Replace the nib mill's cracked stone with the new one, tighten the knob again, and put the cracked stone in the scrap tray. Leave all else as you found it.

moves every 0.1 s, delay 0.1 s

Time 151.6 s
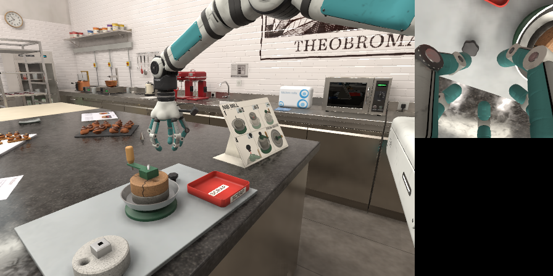C516 R466561445500600501403500474065t500463647i537488647m525534647r475535647l463488647e536462380

R497491481499518500500
R497491481500518500500
R497491481500518500500
R496491481500518500500
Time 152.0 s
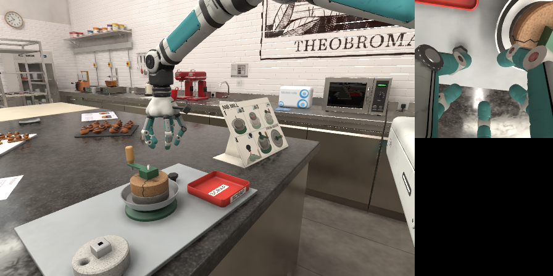C516 R464558437500600500400500502065t500463647i537488647m525534647r475535647l463488647e536456375

R496491482500518500500
R497491482500517500500
R497492481499517500500
R497492482499518500500
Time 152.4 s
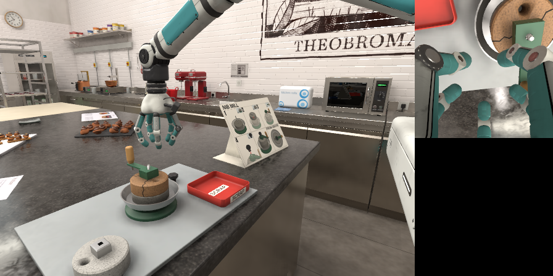C516 R462554429500600500404500529065t500463647i537488647m525534647r475535647l463488647e536451371

R496497481500517500500
R495502479500515500500
R495504479500515500500
R495505479500515500500
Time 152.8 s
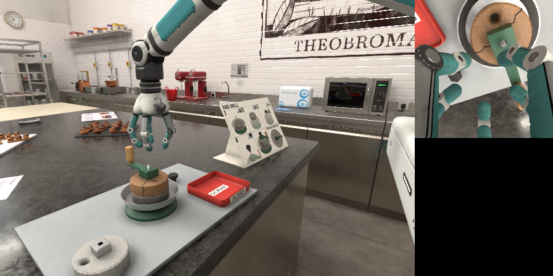C516 R459555420500600501415500552065t500463647i537488647m525534647r475535647l463488647e535448367

R495504479500515500500
R496504480499514501500
R498502488499509501500
R501500497500503500500
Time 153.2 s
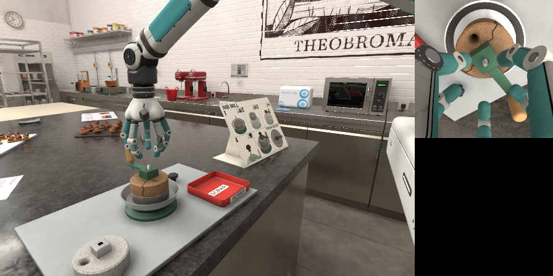C516 R457557412500600500426500568065t500463647i537488647m525534647r475535647l463488647e534447363

R501499500
hold
hold
R502501501
R502504501
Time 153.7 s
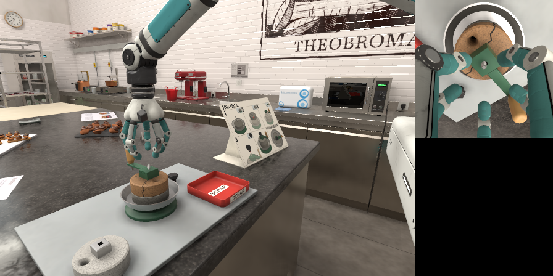C516 R457557412500600500426500568065t500463647i537488647m525534647r475535647l463488647e533447363

R502505500
R501505500
R501504500
R501504500
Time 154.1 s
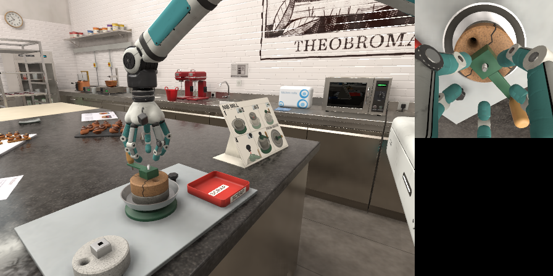C516 R457560412500600500426500568065t500463647i537488647m525534647r475535647l463488647e533448364

R502504500500499500500
R502505500
R502505500
R501505500
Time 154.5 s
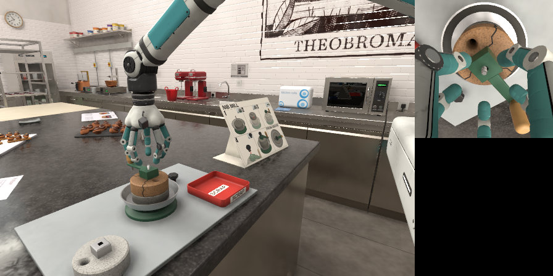C516 R457562412500600500426500567065t500463647i537488647m525534647r475535647l463488647e532450364

R501505501
R501504501
R502504500
R502504500
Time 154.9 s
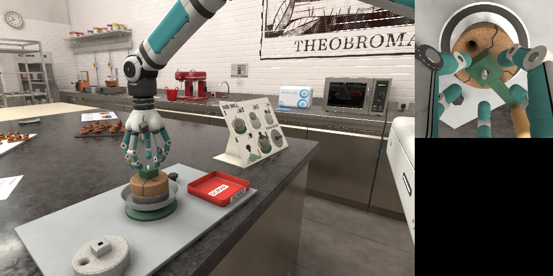C516 R457565412500600500426500567065t500463647i537488647m525534647r475535647l463488647e531451365

R501505500
R501505501500499500500
R501505500
R502504500
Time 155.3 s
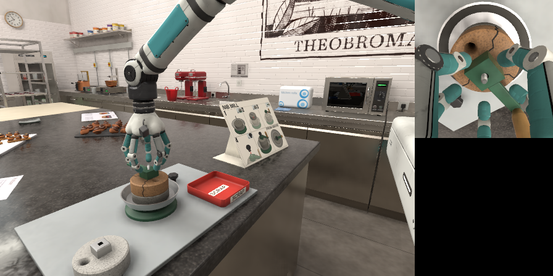C516 R457567412500600500425500567065t500463647i537488647m525534647r475535647l463488647e531452365

R502504500
R502505500
R501505500
R501504500
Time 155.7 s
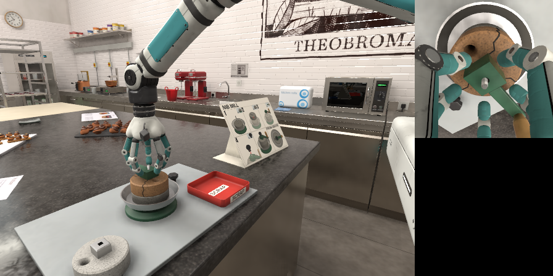C516 R457570412500600500425500566065t500463647i537488647m525534647r475535647l463488647e530454365

R501504500
R502505500
R502505500
R501504500
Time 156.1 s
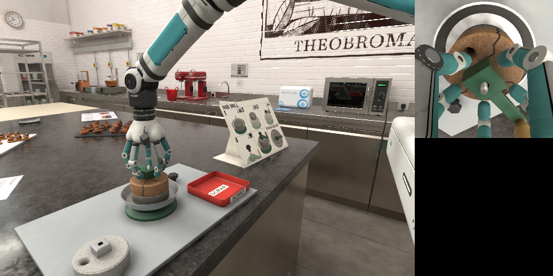C516 R457572412500600500425500566065t500463647i537488647m525534647r475535647l463488647e530455366

R501502500
hold
hold
hold
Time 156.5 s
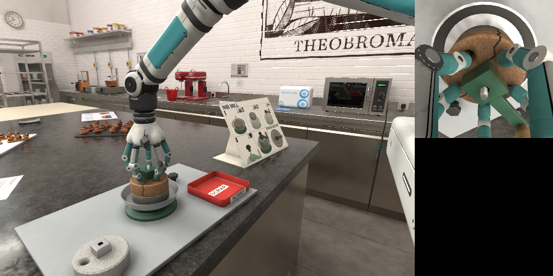C516 R457573412500600500425500566065t500463647i537488647m525534647r475535647l463488647e529455366

hold
Rt500513500i493503501m494492500r505492500l507502501
hold
Ri492503500m494492500r506492500l508502500
Ri490503499l509503499
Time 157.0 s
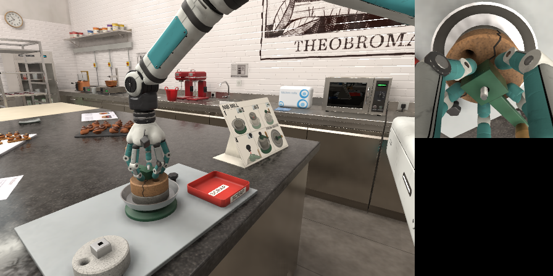C516 R457573412500600500425500566047t500474647i531490648m520528647r480528647l470490648e529455366

Rt500504499m497496499r502497499
Rt500506498i494502499m496494498r503495498
Rt500508497i491502497m495492497r504493497l504501499
Rt500509497i488503495m495491497r505491497l506502498
Rt500510496i486504494m495490496r505490496l509502497
Ri486504494m495489495r506489495l511503496
Rt500511495m495488495r506488495l512503495
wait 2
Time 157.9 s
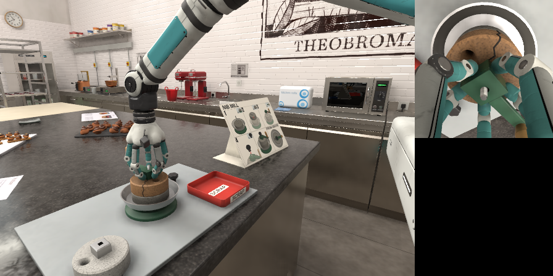C516 R457573412501600500425500566043t500475647i526492648m518526647r482526647l475492647e529455366

hold
R502499501
R502499502
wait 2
R502498501500500501500
hold
R502497500
R502496500
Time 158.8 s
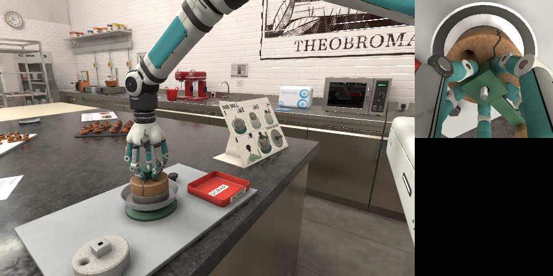C516 R457573412500600500425500566043t500475647i526492648m518526647r482526647l475492647e529455366

R502495500
R502494501
R502493501
R501493500t500501499i494501498m499498499r500498499l503500499
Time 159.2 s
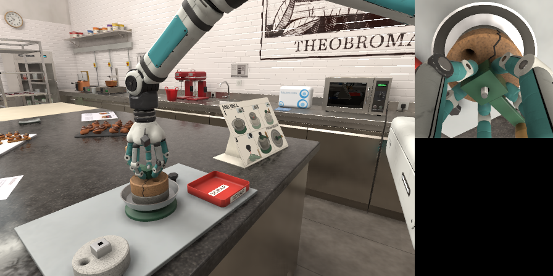C516 R457572412500600500425500566043t500475647i526492648m518526647r482526647l475492647e530454366

R501494500t500502499i492502497m499497499l504501498
R501494500t500503498i489502495m499496498r500496499l505501498
R502493500t500506497i486503494m499494497r501494498l508502496
R501492500t500507497i485503494m499492497r501492498l510502495
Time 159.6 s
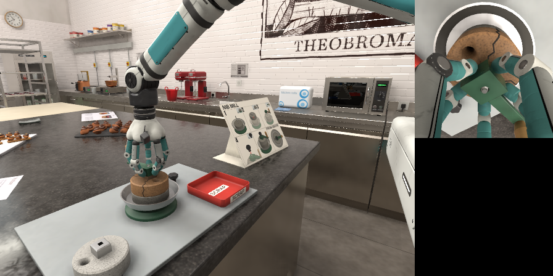C516 R457570412500600500425500566045t500474647i526492648m518527647r481527647l474492648e530453365

R501491501t500509496i485503494m499491497r502491497l512502494
R502491501
R502492500t500502500i497501499m500498500r501498499l503501500
R502493500t500503500i494502498m500496500r502497499l505501499
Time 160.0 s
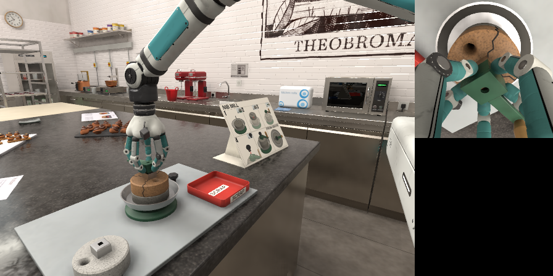C516 R457567412500600500425500566044t500474646i526492648m518526647r481526647l475492647e531452365

R501493500t500504500i492502496m500494500r503495499l507501499
R501493500t500506499i489503495m499492498r503493498l510502497
R501492500t500508498i487503494m497489497r503490497l512502496
R502492500t500509496i486503494m497488495r503488495l513502494
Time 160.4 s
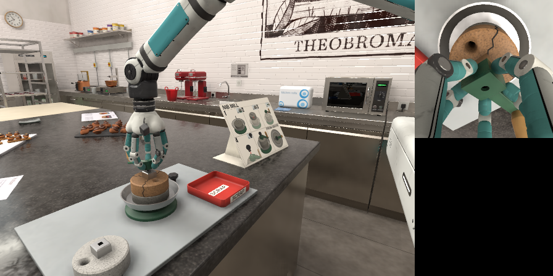C516 R457565412500600500425500566045t500474648i526492648m519527648r482527648l474492648e532451365

R502493500
R501493500
R501492500
R502492500
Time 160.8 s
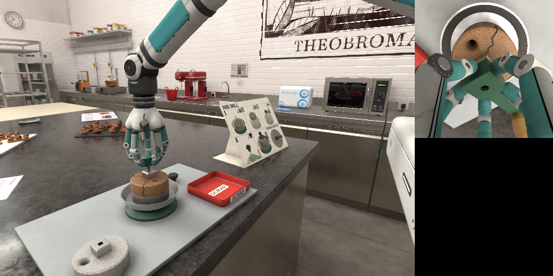C516 R457562412500600500425500566044t500473648i526492648m519526647r482526647l475492648e532449364

R502493500
R502493501
R501493501
R501493500
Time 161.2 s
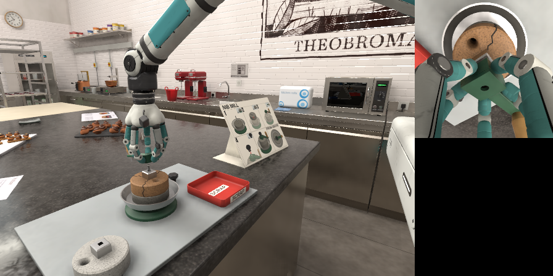C516 R457560412500600500425500566044t500473648i526492648m519526647r482526647l475492648e533448364

R501494500
hold
hold
R502498500
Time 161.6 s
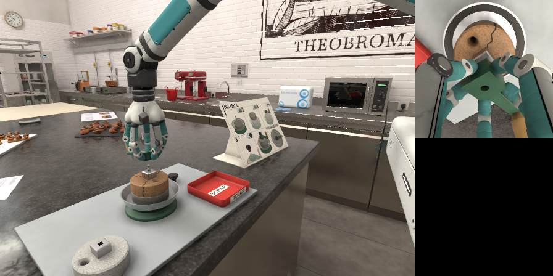C516 R457559412500600500425500566044t500473648i526492648m519526647r482526647l475492648e533448364

hold
Rt500511498i492503498m497495499r502495500l507503498
Rt500516496i490503498m495493498r503492499l510504496
Rt500516496m494490497r503490499l513505495
Rt500520493i487502495m494486495r503486496l515503494
Rt500522489i484501494m496484494r503484494l515501493
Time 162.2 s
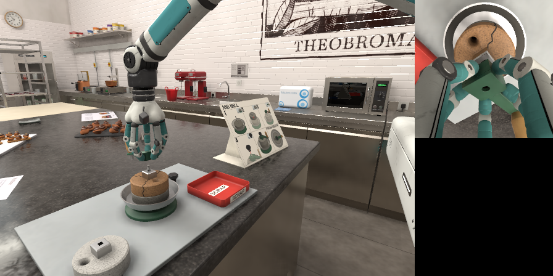C516 R457559412500600500425500566045t500476649i526494649m518529649r482528649l475494648e533448364

Rt500524486i484499493m498483495r502483495l516500493
hold
hold
Rt500503498i495499497m498493497l505499498
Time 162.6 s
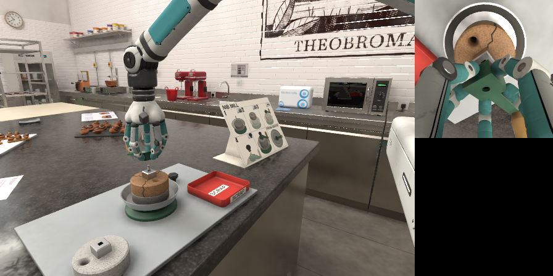C516 R457559412500600500425500566045t500477648i525494649m518529649r481529649l475494648e533448364

Rt500505496i492498496l509498496
Rt500509494i489497495l511498495
Rt500515491i485498494m500493498r504486495l514500494
Rt500520489i484499493m500493498l515503494
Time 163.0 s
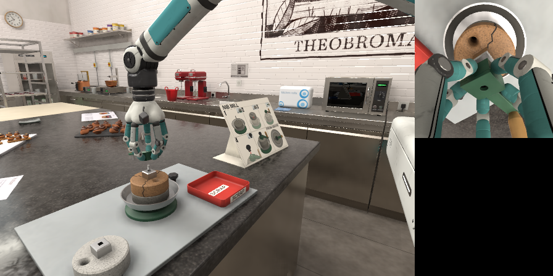C516 R457559412500600500425500566044t500474648i525492648m517528648r480525649l474490648e533448364

R502497499501502501500t500523488
R502497498501505501500
R503497497500507500500
R504497496500507500500
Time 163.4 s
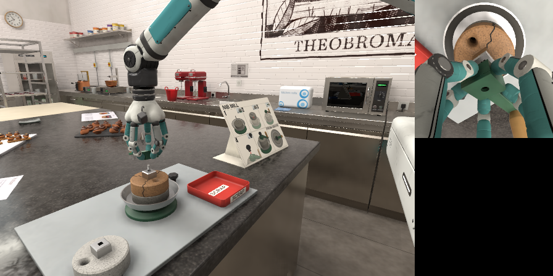C516 R457558412500600500430500571045t500476647i525493647m518529648r481527649l475492648e534447363

R504497495500509501500
R504497494500511501500
R505496493500512500500
R505496493501513500500
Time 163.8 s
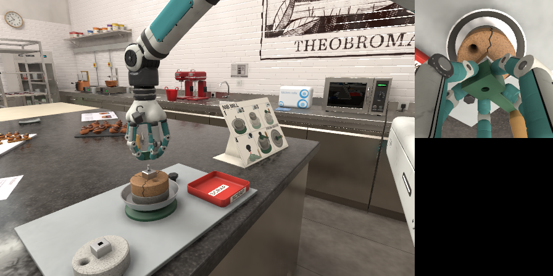C516 R459557409500600500442500582045t500476647i525493647m518529648r481527649l475492648e535445362

R505497493501513500500
R505497492500513500500
R505497492500513501500
R505497492500513501500
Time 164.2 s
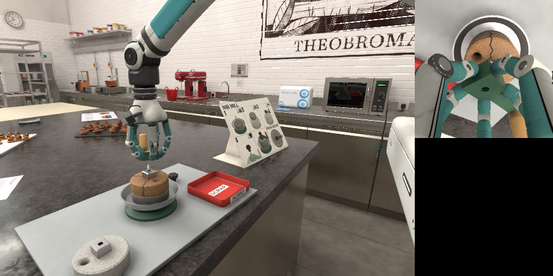C516 R460557405500600500460500592045t500476647i525493647m518529648r481527649l475492648e536442360

R505496493500513500500
R505496493500513500500
R506498492500513500500
R508500489501514500500
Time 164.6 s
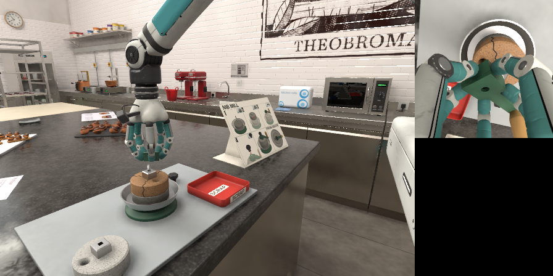C516 R462556402500600500479500598045t500476647i525493647m518529648r481527649l475492648e537439358

R508501488501514500500
R508501487500514500500
R509502488500514500500
R509501488500514501500
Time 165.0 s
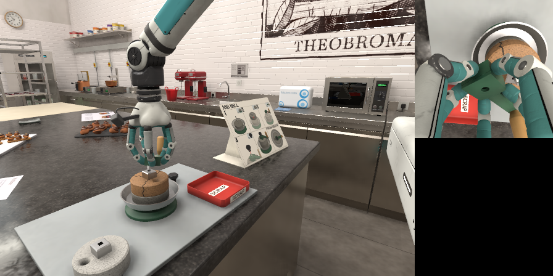C516 R465558396500600500501500600045t500476647i525493647m518529648r481527649l475492648e538437355

R508501487500514501500
R508502487500514500500
R509502488501514500500
R509502488501514500500
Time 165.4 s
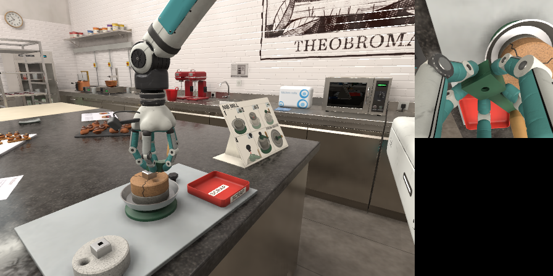C516 R468559391499600500523500597045t500476647i525493647m518529648r481527649l475492648e540434353

R509502488500514500500
R508501488500514500500
R507504488500512500500
R507509490500509500500
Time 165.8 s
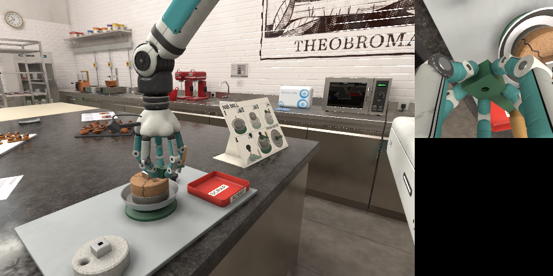C516 R471561385499600500543500590045t500476647i525493647m518529648r481527649l475492648e541432351

R508511491500506499500
R508512492500505499500
R508512492501506500500
R508512491501506500500
